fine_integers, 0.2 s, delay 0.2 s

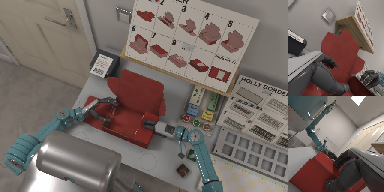R 395 -71 941, -2 62 -78, -3 78 62, 48, tips 15 13 125, 21 75 126, 4 77 125. L 388 128 936, 5 -100 -7, -98 -4 -20, 66, tips 21 -13 125, 21 -91 126, 5 -97 125. Base. Camera 23 -215 2281, 35 17 -92, 44 -90 0
39526,-7069,94092,521,-29534,-10281,4789,1517,1294,12454,2080,7503,12569,418,7662,12543,38766,12809,93591,11978,-13938,13559,6619,2092,-1284,12508,2072,-9082,12578,501,-9724,12543,0,0,0

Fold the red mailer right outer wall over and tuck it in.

39558,-7030,94066,516,-29529,-10289,4645,1530,1422,12452,2079,7450,12516,429,7585,12482,38561,12736,93169,11956,-13953,13574,4725,1630,-2175,12343,2063,-7973,12575,397,-8573,12501,-7,-1,0
